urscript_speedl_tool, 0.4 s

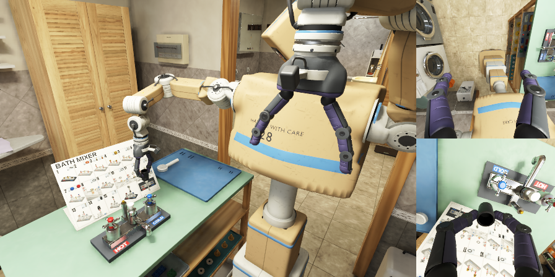R -271 547 857, 0 100 0, -40 0 -92, 24, tips 0 -20 145, 0 20 145. L 147 167 336, -1 100 -1, -78 0 63, 126, tips 0 75 146, 0 -74 147. Base. Camera 759, 0 40 91, 100 -1 0

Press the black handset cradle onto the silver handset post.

speedl(in_tool([0.001, -0.001, 0.001, -0.01, 0.00, 0.00]), a=5) # right
rq_move(236) # right
set_thumb([0.000, 0.000, 0.000]) # right
set_index([0.000, 0.000, 0.000]) # right
speedl(in_tool([-0.004, 0.001, -0.001, 0.00, 0.01, 0.00]), a=5) # left
rq_move(0) # left
set_thumb([0.000, 0.000, 0.000]) # left
set_index([0.000, 0.000, 0.000]) # left
set_base([0.092, 0.001, -0.006])
